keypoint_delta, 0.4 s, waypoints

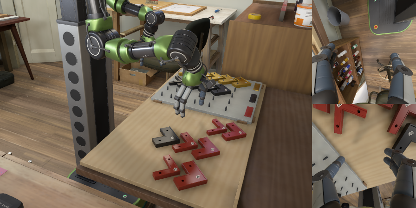R 137 451 819, 0 100 0, -73 1 -68, 94, tips 0 -56 146, 12 55 147, -12 55 147. L -5 503 1380, 19 96 -19, -76 27 59, 126, tips 0 75 145, 12 -74 147, -12 -74 147. Base. Camera 1420, 2 48 88, 100 -3 0

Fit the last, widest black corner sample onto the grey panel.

R418513385499500505498498493t500500500i500501500m500500500 L500500500 B500500500
